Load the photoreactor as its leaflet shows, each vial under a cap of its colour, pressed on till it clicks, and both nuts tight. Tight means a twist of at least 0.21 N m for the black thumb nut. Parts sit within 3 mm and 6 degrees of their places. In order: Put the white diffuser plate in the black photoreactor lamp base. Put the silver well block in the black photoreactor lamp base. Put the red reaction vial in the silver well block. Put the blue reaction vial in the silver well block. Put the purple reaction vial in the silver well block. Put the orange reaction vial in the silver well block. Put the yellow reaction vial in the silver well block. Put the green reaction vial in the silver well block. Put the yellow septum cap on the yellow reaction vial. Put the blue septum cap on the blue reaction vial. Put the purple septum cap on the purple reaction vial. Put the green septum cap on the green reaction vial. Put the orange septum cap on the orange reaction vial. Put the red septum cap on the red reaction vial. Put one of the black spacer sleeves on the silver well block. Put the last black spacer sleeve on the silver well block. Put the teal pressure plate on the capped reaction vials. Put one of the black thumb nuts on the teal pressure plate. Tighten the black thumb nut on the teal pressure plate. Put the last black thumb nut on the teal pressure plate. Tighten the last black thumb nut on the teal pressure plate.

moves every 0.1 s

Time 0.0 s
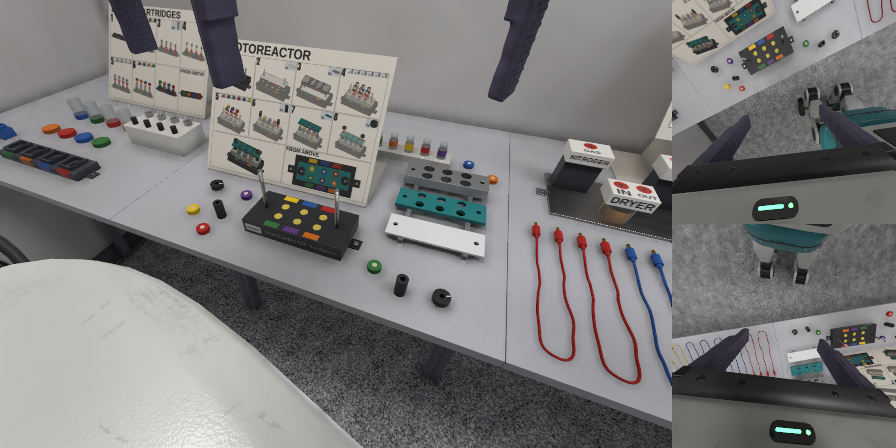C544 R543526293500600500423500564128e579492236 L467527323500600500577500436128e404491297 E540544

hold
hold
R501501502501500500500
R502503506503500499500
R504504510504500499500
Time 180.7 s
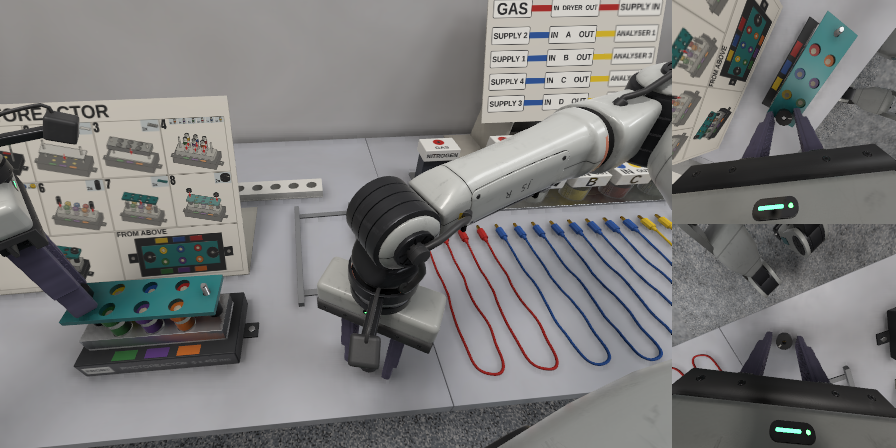C543 R513616298500600500409500541044e583536324 L421589305500600500571500430037e389515237 E475543

L500500500500505500500
L500500500500509500500
L500500500500515500500
L500500500500530500500
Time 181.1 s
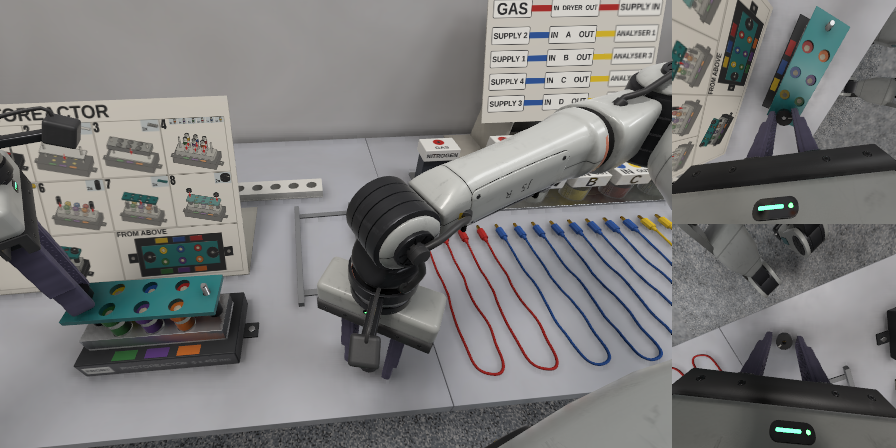C543 R513616298500600500409500541044e583536324 L421589305500600500560500420028e389516237 E475543

L500500500500545500500e499504501
L500500500500552500500
L500500500500553500500
L500500500500553500500
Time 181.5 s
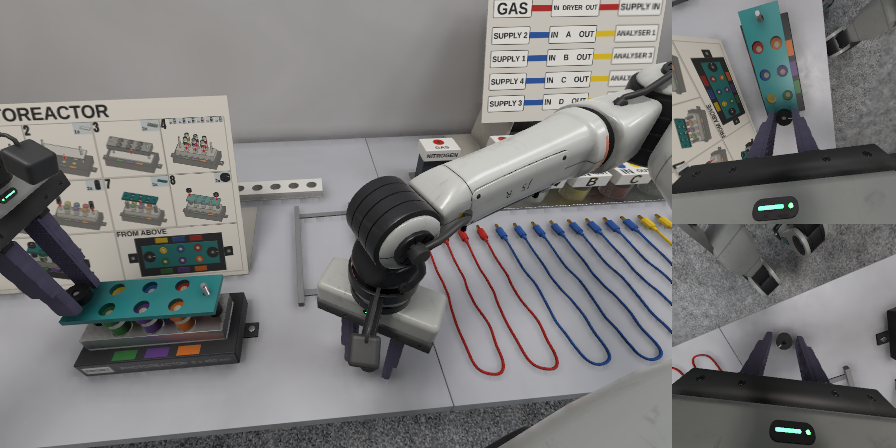C543 R513616298500600500409500541044e583536324 L421589305500600500492500400028e388518238 E475543

L500500500500553500500
L500500500500553500500
L500500500500554500500e500502501
L500500500500554501500
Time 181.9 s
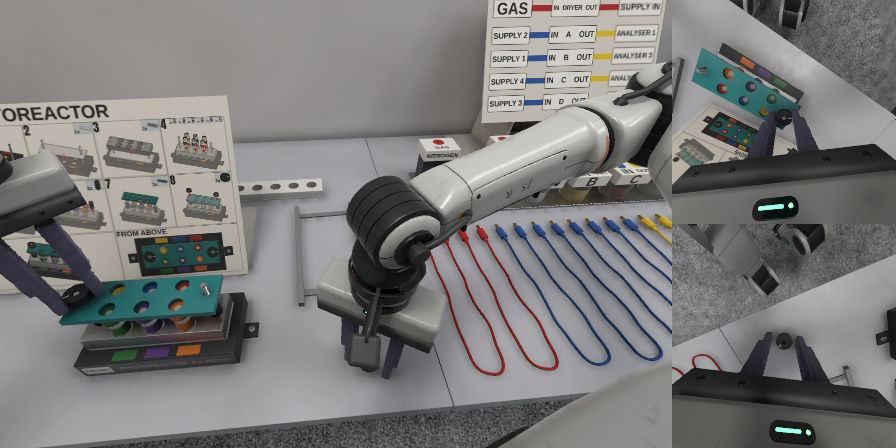C543 R513616298500600500409500541044e583536324 L421589305500600500422500437028e387521238 E475543

L500499500500553501500
L500499500500553500500
L500499500500554500500
L500499500500554501500
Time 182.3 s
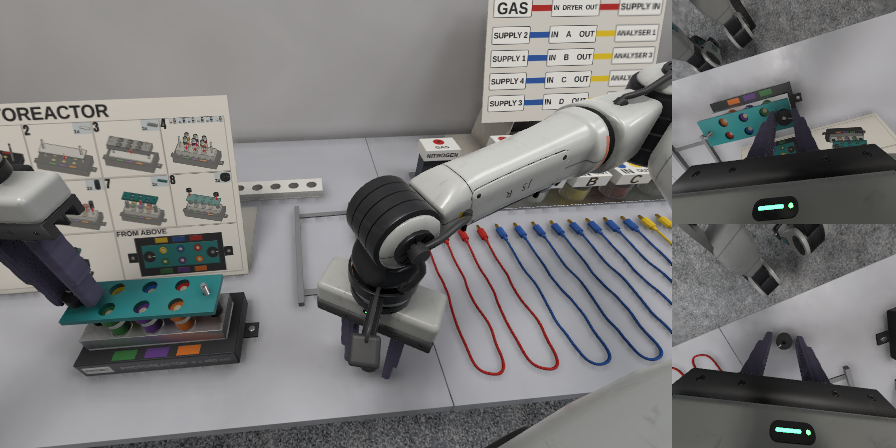C543 R513616298500600500409500541044e583536324 L421589305500600500401500513028e387524238 E475543

L500499500500553501500
L500499500500553500500
L500499500500553500500e500501501
L500499500500553500500
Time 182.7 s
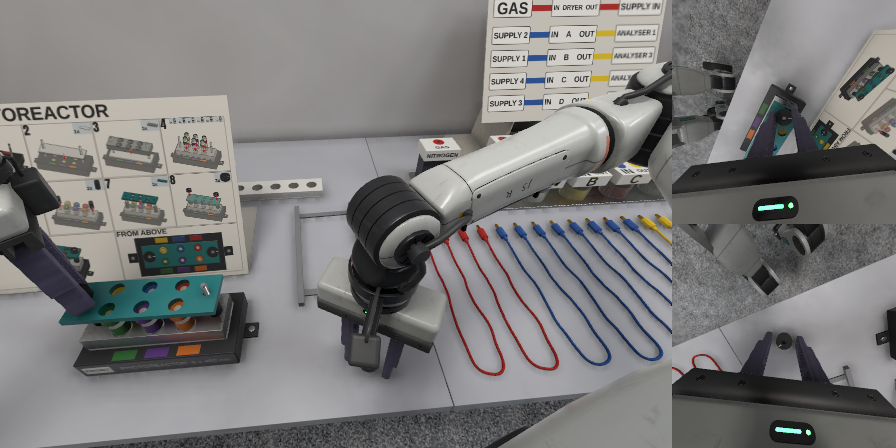C543 R513616298500600500409500541044e583536324 L421589305500600500440500580028e386526238 E475543

L500499500500554500500
L500499500500554500500
L500499500500553500500
L500499500500553500500
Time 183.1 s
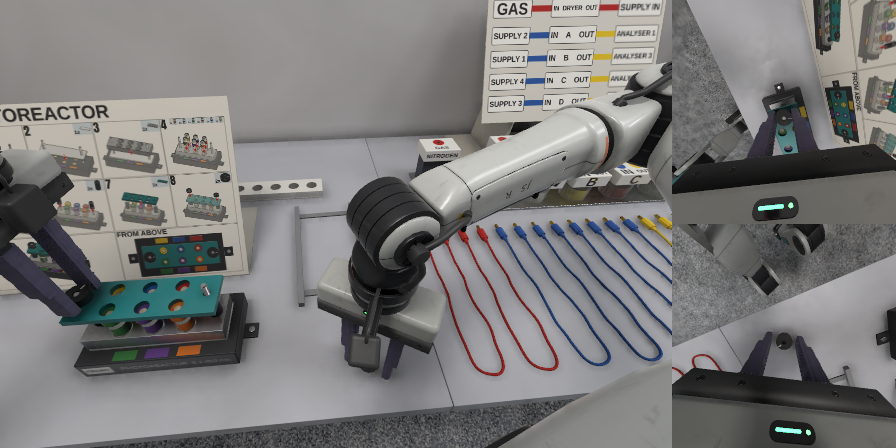C543 R513616298500600500409500541044e583536324 L421589305500600500516500599028e386528239 E475543

L500499500500553501500e500501500
L500499500500553501500
L500499500500554500500
L500499500500554500500
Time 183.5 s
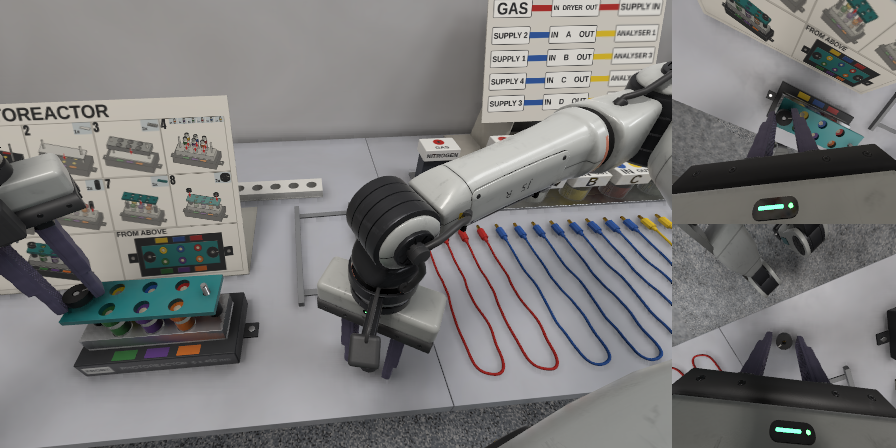C543 R513616298500600500409500541044e583536324 L421589305500600500583500556028e386530239 E475543

L500499500500553500500
L500499500500553500500e501501502
L500499500500550500500
L500499500500531500500
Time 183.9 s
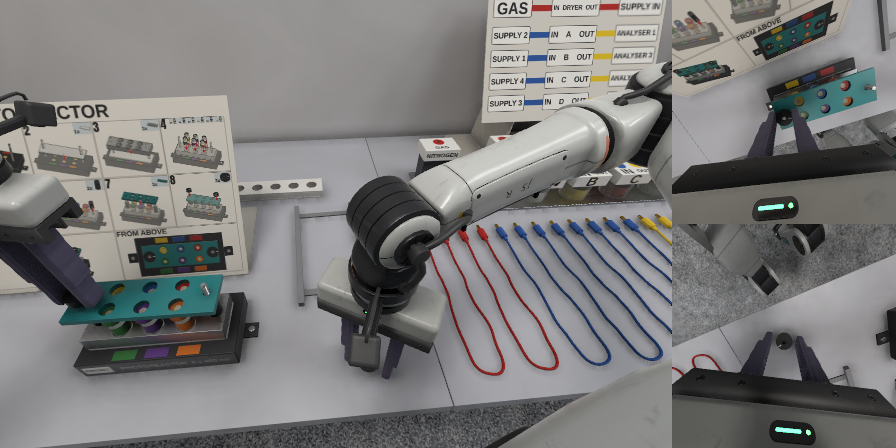C543 R513616298500600500409500541044e583536324 L421589305500600500598500481028e385531239 E475543

L500499500500511501500
hold
hold
L500499500500498500515
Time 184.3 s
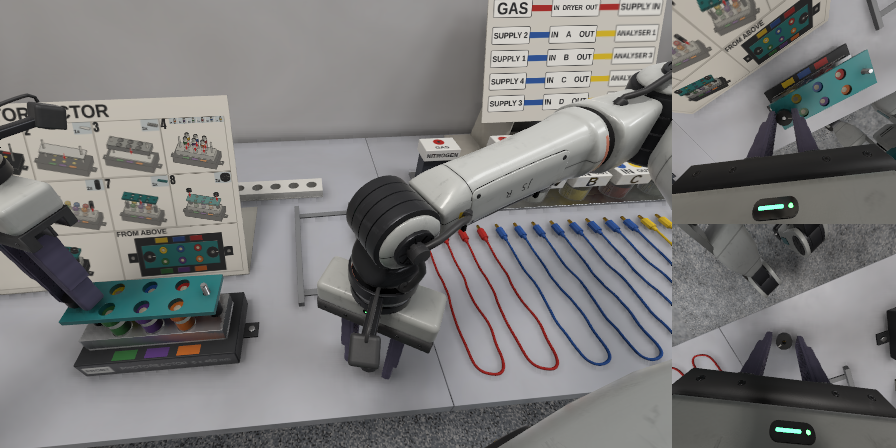C543 R513616298500600500409500541044e583536324 L421589305500600500596500472028e386531239 E475543

L500499500500495500509
L500500500500491500500
L500500499500485500500
L500501499500470500500
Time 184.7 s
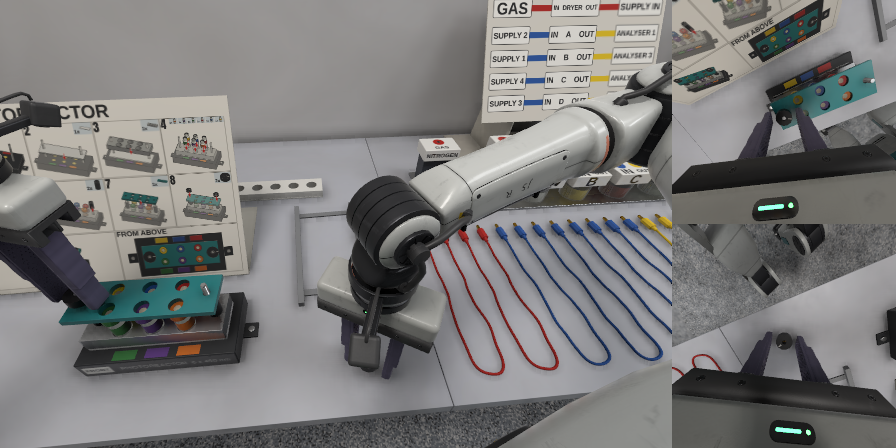C543 R513616298500600500409500541044e583536324 L421589305500600500599500486043e385531239 E475543

L500500500500455500500
L500500500500448500500e501494500
L500500500500447500500
L500500500500447500500
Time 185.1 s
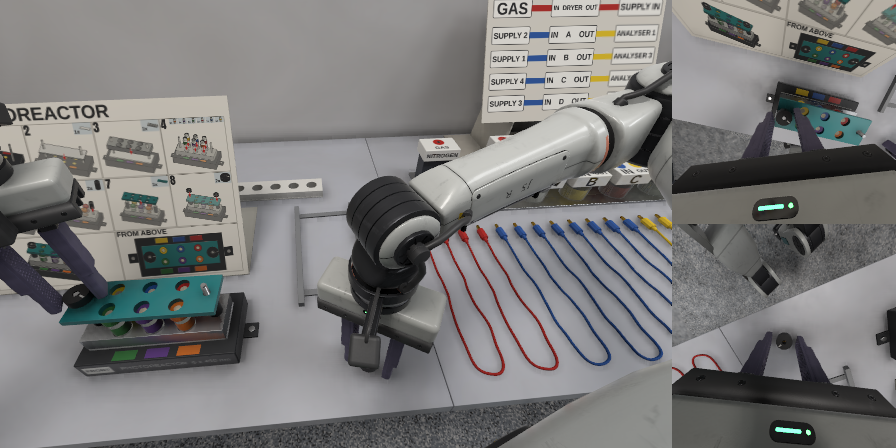C543 R513616298500600500409500541044e583536324 L421589305499600501583500555037e386529239 E475543

L500500500500447500500
L500500500500446500500
L501500500500446499500e501493499
L500500500500447499500
